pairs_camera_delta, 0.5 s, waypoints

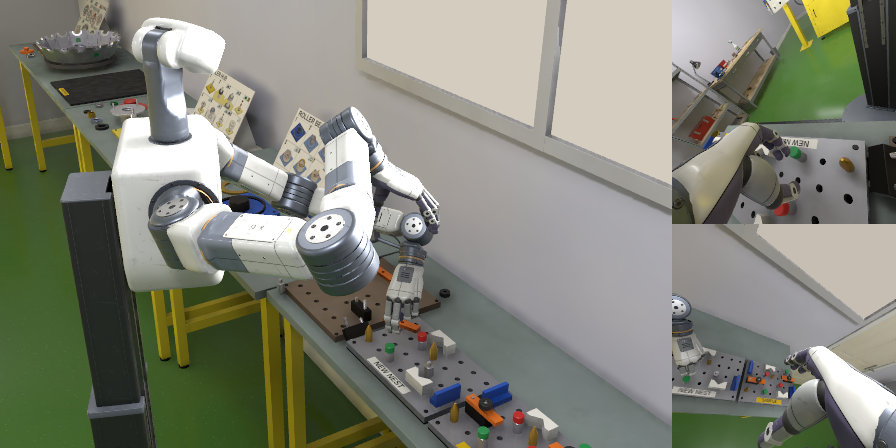R 119 2 1503, 1 90 45, 99 -8 14, 96, tips 15 -12 123, 21 106 124, 4 106 125, -13 107 122, -28 104 102. L 143 229 1880, 1 91 41, 33 -39 86, 39, tips 15 -19 125, 23 -74 126, 6 -74 126, -10 -40 66, -22 -39 59. Base. Camera 1126, -1 -90 -44

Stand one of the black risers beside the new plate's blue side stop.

R: position x=+0 y=+0 z=+0 rotation rx=+0.0 ry=+0.0 rz=+0.0 | L: position x=-73 y=-59 z=+132 rotation rx=+0.8 ry=+31.5 rz=+16.7 grip=-1 thumb thumb_x=+0 thumb_y=+0 thumb_z=+0 index index_x=+0 index_y=+0 index_z=+0 middle middle_x=+0 middle_y=+0 middle_z=+0 ring ring_x=+0 ring_y=+0 ring_z=+0 little little_x=+0 little_y=+0 little_z=+0 | base forward=+0 left=+0 turn_left=+0.0
